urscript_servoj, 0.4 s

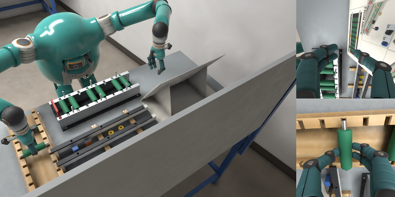R joints 112 85 -82 91 -78 87 30, 540 -366 64, 0 0 -100, -100 -2 0, 24, tips 0 -21 145, 12 20 146, -12 20 146. L joints 141 87 -97 100 -66 96 41, 486 307 184, -1 0 -100, 100 0 -1, 35, tips 0 27 145, 12 -25 147, -12 -26 147. Torso joints 387. Base. Camera 1206 -263 984, -53 39 -75, 55 84 5
servoj([1.9512, 1.4905, -1.4298, 1.5966, -1.3621, 1.5199, 0.5184]) # right
rq_move(207) # right
set_thumb([0.000, -0.021, 0.145]) # right
set_index([0.012, 0.020, 0.146]) # right
set_middle([-0.012, 0.020, 0.146]) # right
servoj([2.4636, 1.5172, -1.6973, 1.7463, -1.1455, 1.6722, 0.7131]) # left
rq_move(183) # left
set_thumb([0.000, 0.027, 0.145]) # left
set_index([0.012, -0.025, 0.147]) # left
set_middle([-0.012, -0.026, 0.147]) # left
set_torso([0.387])
set_base([0.000, 0.000, 0.0000])

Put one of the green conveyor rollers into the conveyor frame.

servoj([2.0848, 1.4430, -1.3631, 1.6924, -1.3118, 1.6724, 0.4932]) # right
rq_move(236) # right
set_thumb([0.000, 0.001, 0.136]) # right
set_index([0.012, 0.004, 0.140]) # right
set_middle([-0.012, 0.005, 0.141]) # right
servoj([2.4623, 1.5175, -1.6979, 1.7468, -1.1458, 1.6709, 0.7127]) # left
rq_move(184) # left
set_middle([-0.012, -0.026, 0.146]) # left
set_base([0.000, 0.000, -0.0001])
